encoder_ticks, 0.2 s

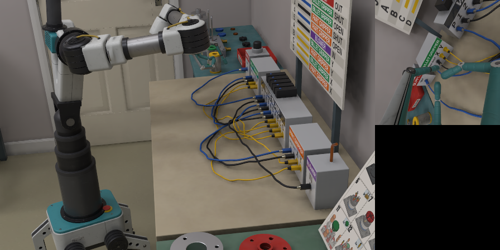R joints 106 33 -93 120 -138 101 100, 646 -112 149, 79 -27 -55, -52 18 -84, 8, tips 0 0 200, 13 7 146, -14 8 146. Torso joints 255. Base. Camera -253 -1905 877, 33 83 -45, 91 -40 -6
3257,2424,986,3409,474,3198,3188,8,0,0,200,13,7,146,-14,8,146,255,0,0,2048

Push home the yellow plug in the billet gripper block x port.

3270,2446,1006,3431,520,3211,3183,9,0,0,199,13,7,145,-14,8,146,255,0,0,2048
